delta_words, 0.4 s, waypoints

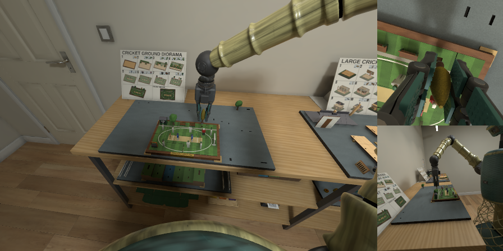R 67 411 530, 0 100 0, 99 0 -12, 20. Base. Head -7 42. Camera 514, 0 67 74, 100 0 0

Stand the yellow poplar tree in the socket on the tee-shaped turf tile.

R down 11 tipaway 0 close 20 B500500500 E500500
